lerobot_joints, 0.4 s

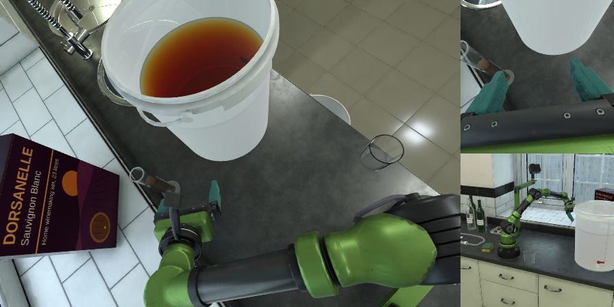R joints -51 41 12 67 -86 97 -104, 419 363 219, 64 -38 -67, -51 -86 0, 94. Camera 243 295 702, 36 -10 -93, -65 -74 -17
{"j1.pos": -51.1, "j2.pos": 41.2, "j3.pos": 11.8, "j4.pos": 66.7, "j5.pos": -86.2, "j6.pos": 97.2, "j7.pos": -104.5, "grip.pos": 100}

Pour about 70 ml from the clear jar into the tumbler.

{"j1.pos": -47.9, "j2.pos": 38.1, "j3.pos": 12.2, "j4.pos": 85.7, "j5.pos": -101.5, "j6.pos": 66.4, "j7.pos": -85.7, "grip.pos": 100}
